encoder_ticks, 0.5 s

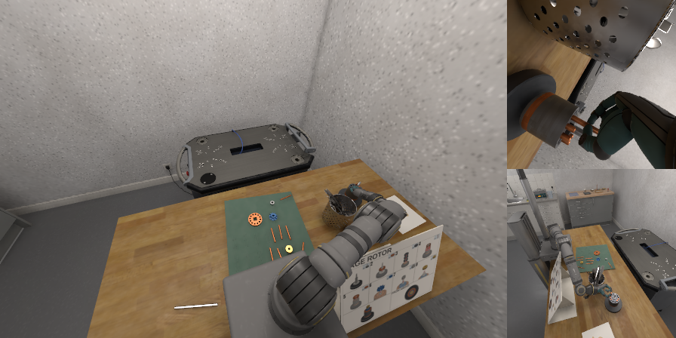R joints 73 77 -6 53 -87 -67 -21, 381 -542 127, 67 -62 -41, 69 72 3, 0, tips 16 30 90, 16 46 92, 5 37 53. Torso joints 592. Base. Camera 17 133 817, 67 -21 -71, -30 -95 0
2878,2928,1981,2655,1057,1281,1814,0,16,30,90,16,46,92,5,37,53,592,0,0,2048

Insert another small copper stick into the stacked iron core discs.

2880,2948,1981,2639,1059,1282,1810,0,16,35,88,17,41,89,5,37,53,592,0,0,2048
